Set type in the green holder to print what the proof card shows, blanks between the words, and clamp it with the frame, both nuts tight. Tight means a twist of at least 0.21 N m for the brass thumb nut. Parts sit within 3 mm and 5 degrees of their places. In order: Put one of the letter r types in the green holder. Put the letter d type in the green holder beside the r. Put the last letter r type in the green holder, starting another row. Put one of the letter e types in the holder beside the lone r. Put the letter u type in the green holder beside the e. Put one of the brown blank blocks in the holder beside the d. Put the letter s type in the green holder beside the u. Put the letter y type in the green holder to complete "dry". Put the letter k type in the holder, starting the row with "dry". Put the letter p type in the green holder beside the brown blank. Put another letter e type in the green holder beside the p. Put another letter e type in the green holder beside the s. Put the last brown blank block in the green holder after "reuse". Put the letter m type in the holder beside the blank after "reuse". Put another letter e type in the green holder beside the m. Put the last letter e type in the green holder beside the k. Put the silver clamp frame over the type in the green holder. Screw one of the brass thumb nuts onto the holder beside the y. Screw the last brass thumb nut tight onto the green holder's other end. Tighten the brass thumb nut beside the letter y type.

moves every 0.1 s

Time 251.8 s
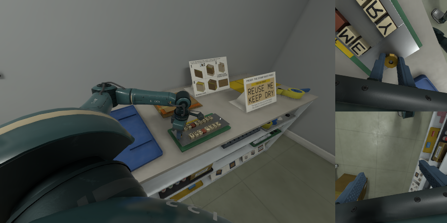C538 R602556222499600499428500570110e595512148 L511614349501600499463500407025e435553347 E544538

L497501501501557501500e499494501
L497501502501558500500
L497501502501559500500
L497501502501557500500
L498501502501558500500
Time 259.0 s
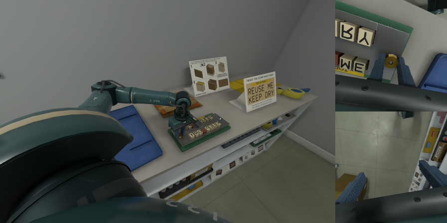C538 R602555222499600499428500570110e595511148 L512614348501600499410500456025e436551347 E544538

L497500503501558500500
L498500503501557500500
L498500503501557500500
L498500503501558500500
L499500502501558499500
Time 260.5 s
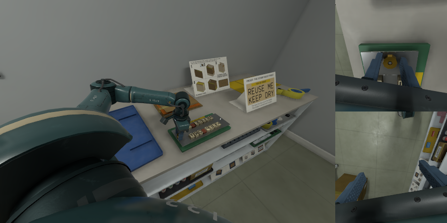C538 R602556222500600499428500570110e595512148 L510615347500600500477500597036e435550347 E544538

hold
hold
L500500500500496500500
L501500500500477500500
L501500500500456500500
L501500500500444500500
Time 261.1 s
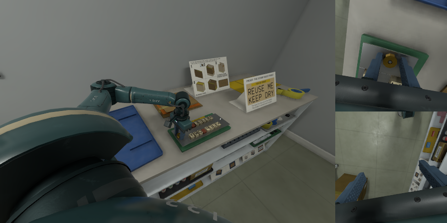C538 R602556222500600499428500570110e595512148 L511615347500600500438500579036e435551347 E544538

L500500500500442500500
L500500500500442500500
L500500500500442500500
L500500500500442500500e500501500
L500501500500441500500
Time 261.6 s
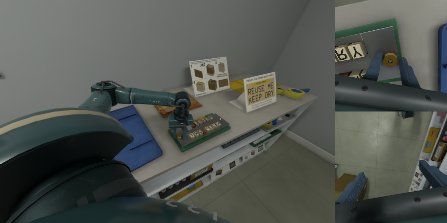C538 R602556222500600499428500570110e595511148 L511615348500600499401500485036e435552347 E544538

L500500500500441500500
L500500499500442500500
L500500500500443500500e501500500
L500501500500442500500
L500500500500442500500
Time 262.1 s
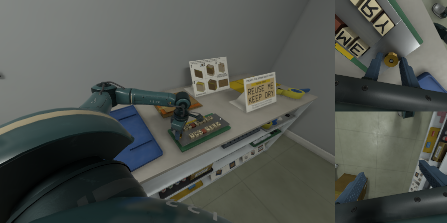C538 R602556222500600499428500570110e595512148 L511615349500600500465500406036e435553347 E544538

L500500500500443500500
L500500500500443500500
L500499500500443500500
L500500500500442500500e500501500
L500500500500441500500
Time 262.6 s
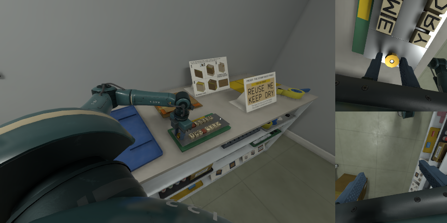C538 R602556222499600499428500570110e595511148 L510615349500600500564500423036e435554347 E544538

L500500500500441500500
L500499500500442500500
L500500500500443500500
L500500500500443500500e500500500
L500500500500443500500
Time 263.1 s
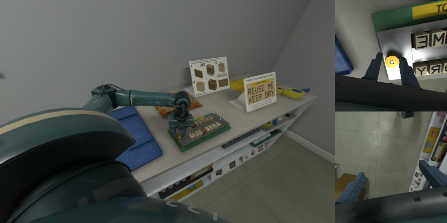C538 R602556222500600499428500570110e595511148 L509615348500600500598500518036e435555346 E544538

L500500500500442500500
L500501500500442500500
L500500500500446500477
L500500500500466500500
L500500500500487500500
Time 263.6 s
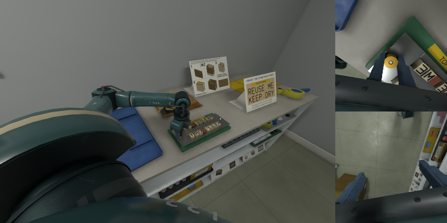C538 R602555222500600499428500570110e595511148 L510615347500600501553499585026e435557346 E544538

hold
hold
hold
L500500499499504500500
L500500499500523501500
L499500499500545501500
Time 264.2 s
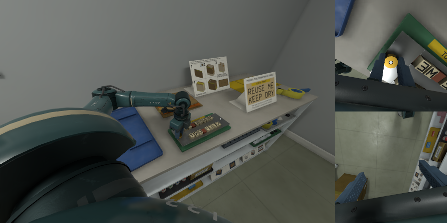C538 R602555222500600499428500570110e595511147 L510615348500600501569499572025e435557346 E544538

L499500499500557500500e501495501
L499500499499559500500
L499500499500558501500
L499500499500558501500
L499500498500558501500
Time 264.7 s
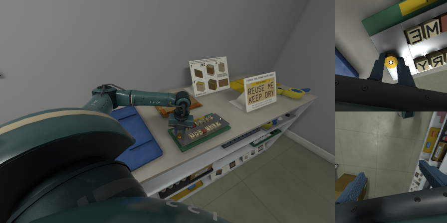C538 R602556222499600499428500570110e595511147 L510615349501600501597500475025e435555346 E544538

L498500499500559501500
L498500499500559501500e500495501
L497500499500558501500
L497500499500558501500
L497500499500558501500
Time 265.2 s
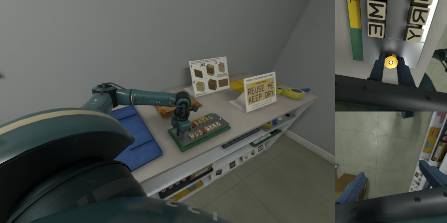C538 R602556222499600499428500570110e595511147 L511615349501600500536500407025e436554347 E544538

L497500500500558501500
L497500500500559501500
L497500500501558500500
L497500501501558500500e500493501
L497500501501559501500
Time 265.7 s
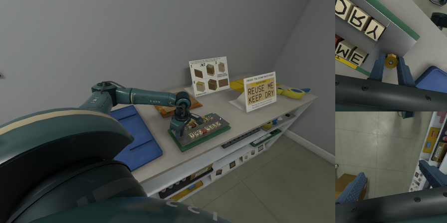C538 R602556222499600499428500570110e595511148 L512615349501600499428500430025e436552347 E544538

L497500501501558501500
L497500501501558500500
L498500502501558500500
L498500502501559500500
L499500502501558500500
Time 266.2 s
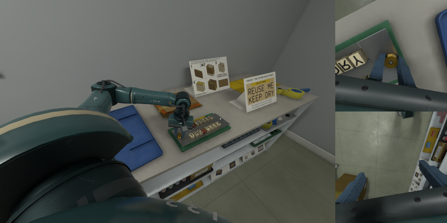C538 R602556222500600499428500570110e595511148 L512615347500600499404500528025e436551347 E544538

L499500502501558500500
L499500502501559500500
L499500502501557500500
L500500502500553500500e500495501
L500500501500534500500
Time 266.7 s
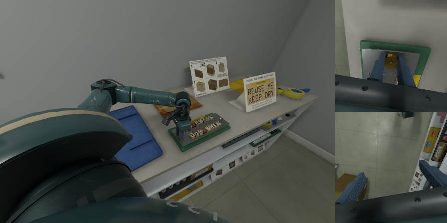C538 R602555222500600499428500570110e595511148 L511615347499600500472500596025e436550348 E544538

L500500501500514500500
hold
hold
L500500501500500500515
L500500501500500500513
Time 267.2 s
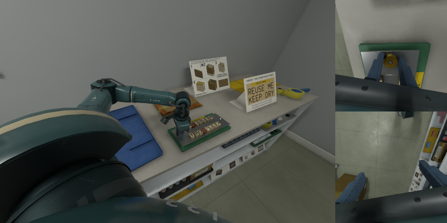C538 R602555222500600499428500570110e595511148 L510615347499600500477500597035e436550348 E544538

hold
hold
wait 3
L500496499
L500490499
L501482500
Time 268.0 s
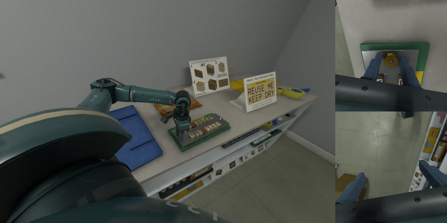C538 R602555222500600499428500570110e595511148 L510614347499600499477500597038e436549348 E544538

L501477500
L500480500
L499487500
L500494500
hold
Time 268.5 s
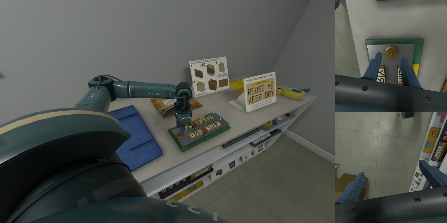C538 R602555222500600499428500570110e595511148 L511605347499600500477500597038e435547348 E544538

hold
hold
B501498502
B503495505
B505491508
B507488511
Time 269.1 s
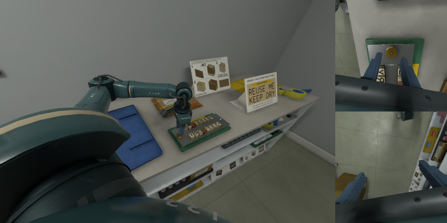C538 R602555222500600499428500570110e595511148 L511605347499600500477500597038e436547348 E544538

B510484514
B512481517
B514478520
B515476523
B517473526
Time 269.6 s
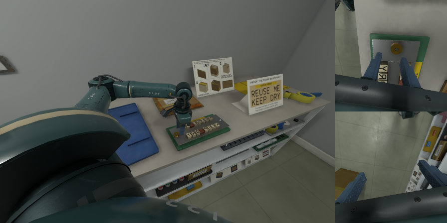C538 R602555222500600499428500570110e595511148 L511605347499600500477500597038e435547348 E544538

B519470529
B520467530
B521465532
B523464534
B524464535
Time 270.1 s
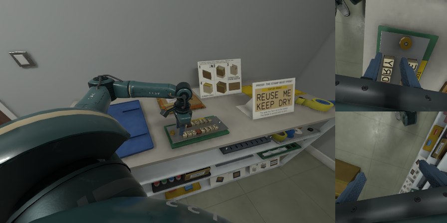C538 R602555222500600499428500570110e598511149 L511605347499600500477500597038e436547347 E544538

B524462536
B524461536
B525461537
B526461537
B525461537
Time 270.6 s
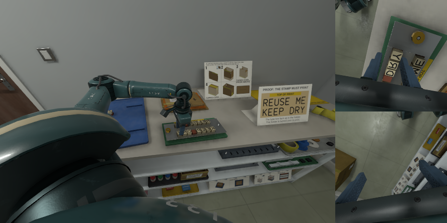C538 R602555222500600499428500570110e595511148 L511605347499600500477500597038e435547348 E544538

B524461536
B524462535
B523464534
B522466533
B520467531
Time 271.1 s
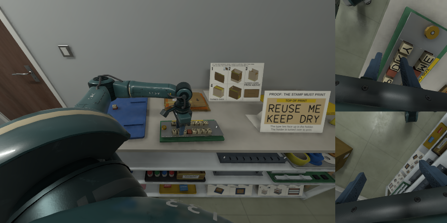C538 R602556222499600499428500570110e595511148 L511605347499600500477500597038e435547348 E544538

B519469529
B518472526
B517474524
B514477522
B512480519
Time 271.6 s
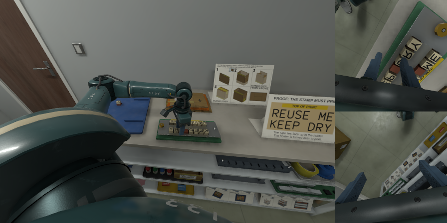C538 R602556222499600499428500570110e595511147 L511605347499600500477500597038e435547348 E544538

B510483516
B508486512
B506490509
B504494506
hold
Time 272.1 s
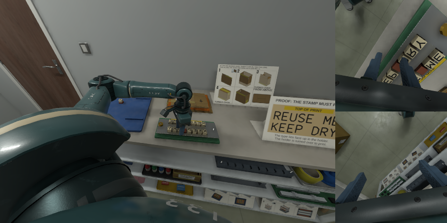C538 R602556222499600499428500570110e595511148 L511605347499600500477500597038e435547348 E544538

hold
hold
hold
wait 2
L499500501500499500500
L499500502500497500500
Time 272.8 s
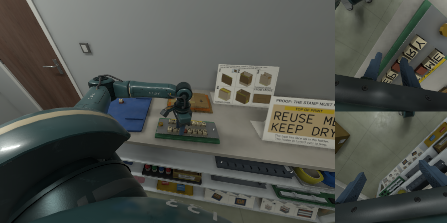C538 R602555222500600499428500570110e595511148 L511605347499600500477500597038e435547348 E544538

L498500503500495500500
L497500504500492500500
L496500505500490500500
L495500506500488501500
L494500507500486501500
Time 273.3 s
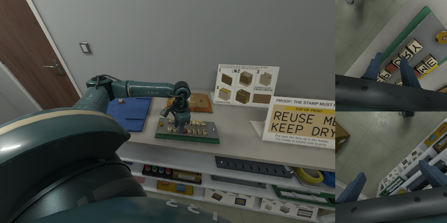C538 R602555222500600499428500570110e595511148 L509605349499600499464500593038e434547347 E544538

L493500509501483501500
L492500510501481500500
L491500511501479500500
L490499512501477500500e494495498
L489499513501475501500e493494498
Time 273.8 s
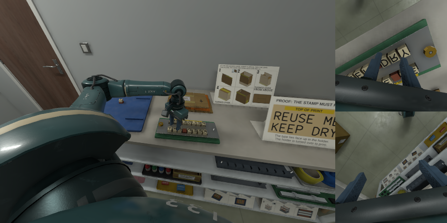C538 R602555222500600499428500570110e595511148 L505605355498600500432499573038e431546346 E544538

L487499513501472501500e491495497
L486500514500470501500
L485500515501468500500
L484499515501467500500
L482499516501465500500
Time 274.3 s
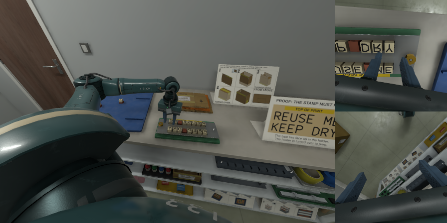C538 R602556222500600499428500570110e595511148 L498604363497600500403497525038e426544344 E544538

L481499516501464501500
L480499516502462501500
L479498516502461500500e489494495
L477499516502460500500e488493494
L476498516502458500500
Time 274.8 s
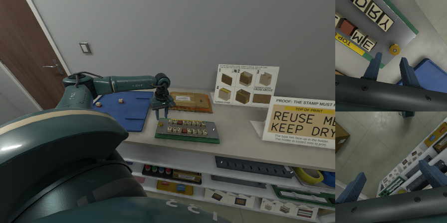C538 R602556222500600499428500570110e595511148 L487604373496600500410497457038e420542341 E544538

L474499516502456500500
L474498516502455500500
L473498515502455500500
L471498514503454500500
L470498514503453500500
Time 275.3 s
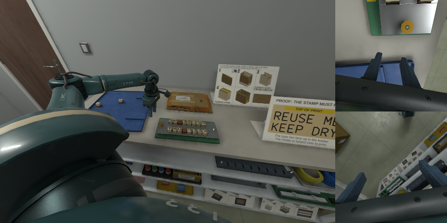C538 R602556222499600499428500570110e595511148 L474603381496600501463499407038e412541337 E544538

L470498512502453500500
L468499512502451500500
L467498511503451500500
L467498510503452500500
L467498508502452499500
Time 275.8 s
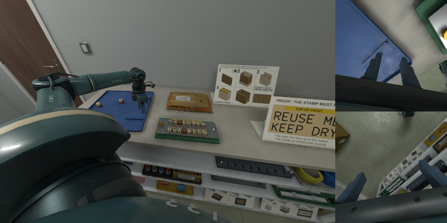C538 R602555222500600499428500570110e595511148 L456602387495600501549504413038e406540332 E544538

L466499507502451499500
L466499506503451500500
Re500500500 L466499504502452500500e489501488
L466499503502453500500
L466499503502452499500
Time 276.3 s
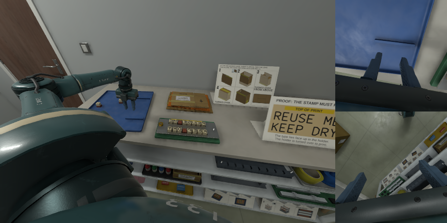C538 R602555222499600499428500570110e595511148 L437601390496600501598504483038e400539326 E544538

L465499501502452500500
L466499500502454500500
L467500498502455500500e490501488
L467500498502455499500e490503488
L469500497502457499500e490502488
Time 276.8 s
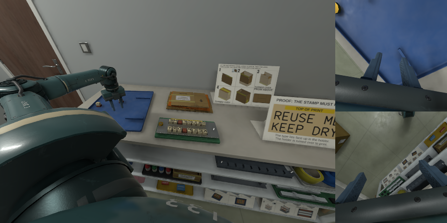C538 R602555222500600499428500570110e595511148 L418600389496600501572502570038e394538319 E544538

L470500495501458500500e491500488
L471501494501459500500e492500489
L471501494501460499500e492500488
L472501494501462499500e493501489
L473501493501463500500e493501489
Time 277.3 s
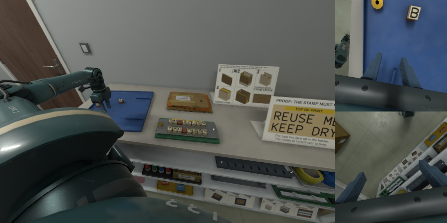C538 R602555222500600499428500570110e595511148 L404601386497600500512500599038e390539313 E544538

L475501492501465500500e494501490
L476501492501467499500e495501490
L478501492500468499500e495501491
L480501492500470499500e496501492
L480501492500472500500e496501492
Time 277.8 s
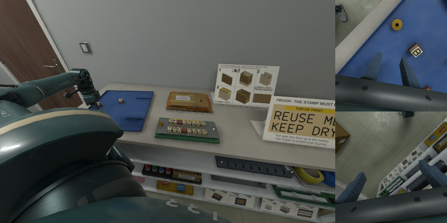C538 R602555222500600499428500570110e595511148 L391601382498600500447499585038e387539308 E544538

Re501500500 L482501493500475500500e496502492
L484501493500477500500
L485502493500479500500
L487502493500481500500
L489501494500483499500
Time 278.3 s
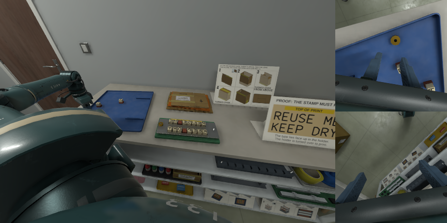C538 R602555222500600499428500570110e595512148 L384602379499600499419499558038e386540304 E544538

L490501495500486499500
L492501496500488500500e499503496
L494501497500490500500
L495500497500493500500
L496500498500495500500
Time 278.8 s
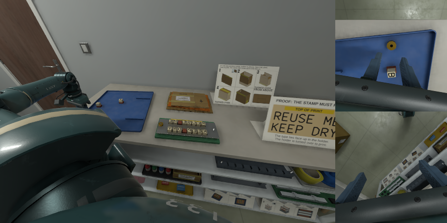C538 R602556222500600499428500570110e595512148 L379603377500600499408500538038e385541302 E544538

L498500499
hold
hold
L500501500
L500505499
L500510499500500500505
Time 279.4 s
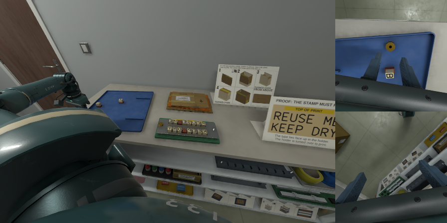C538 R602556222500600499428500570110e595512148 L379604376500600499406500535038e385541302 E544538

L500518500
L499524500
L499522500501500500497
L499514500
L501506501e500506500
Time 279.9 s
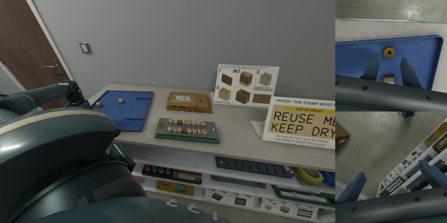C538 R602556222500600499428500570110e595512148 L378614376500600500406500535040e385542303 E544538

L501502501e500505500
Le500501500
hold
hold
hold
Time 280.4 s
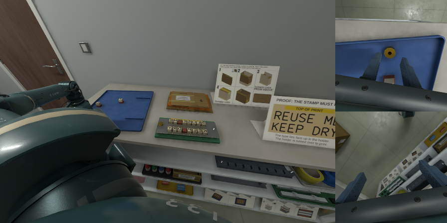C538 R602555222500600499428500570110e595511148 L378613376500600500406500535040e385542303 E544538

hold
L501505499e501496502
L503511499499499500500
L502516499
L501518499
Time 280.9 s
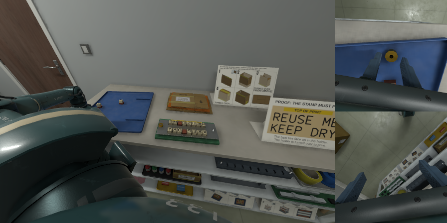C538 R602557222499600499428500570110e595513147 L379621376500600499406500534040e386544305 E544538

L500515499
L501513500
L501507500
hold
hold
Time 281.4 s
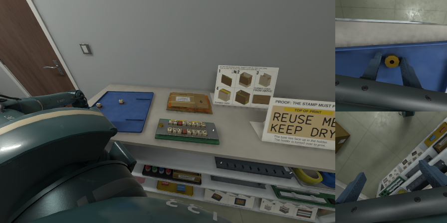C538 R602557222500600499428500570110e595513147 L379625376500600499406500534040e387545306 E544538

L500500500500500500473
hold
hold
L500500500
hold
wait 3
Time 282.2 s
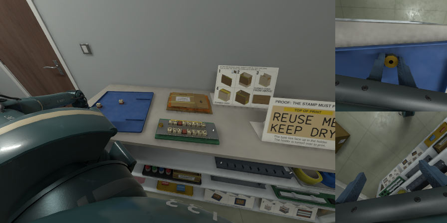C538 R602557222500600499428500570110e595513147 L379625376500600499406500534026e387545306 E544538

L500491500
L501480500
L505464502500501500500e496495490
L512454506500502500500e497494494
L529463516500506500500e503494507
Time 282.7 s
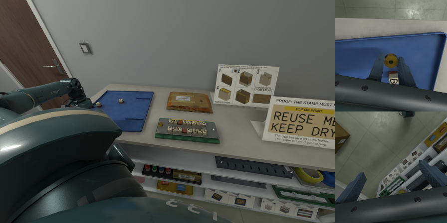C538 R602555222500600499428500569110e595512148 L383608377500600500407500536026e385541303 E544538

L546481525500510500500e510496522
L557494530499512500500e516499531
L560498531500512500500e519500534
L561499529500512500500e522500534
L561500526500512500500
